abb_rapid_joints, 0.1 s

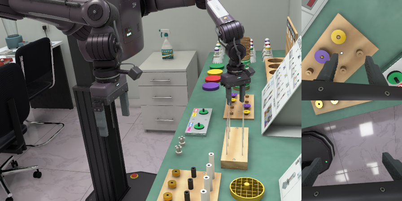R joints 26 116 -32 111 -78 20 100, 322 -515 235, 0 0 -100, 0 -100 0, 110. L joints 94 11 -117 73 -65 11 108, 537 54 66, 0 0 -100, -72 -69 0, 48. Torso joints 729. Camera 771 -1191 618, -41 83 -38, 91 40 -11
T_ROB_R: MoveAbsJ [26.0,115.9,-32.5,111.1,-77.6,20.1,100.4], vmax, fine, tool0;
T_ROB_R: g_MoveTo 110.0;
T_ROB_L: MoveAbsJ [94.1,10.9,-117.2,73.3,-65.5,11.2,107.7], vmax, fine, tool0;
T_ROB_L: g_MoveTo 48.5;
Set_torso [729.4];

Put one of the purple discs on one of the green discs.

T_ROB_R: MoveAbsJ [26.0,115.8,-32.6,111.0,-77.5,20.0,100.3], vmax, fine, tool0;
T_ROB_L: MoveAbsJ [94.9,13.1,-120.9,69.5,-63.2,14.4,102.4], vmax, fine, tool0;
T_ROB_L: g_MoveTo 44.6;
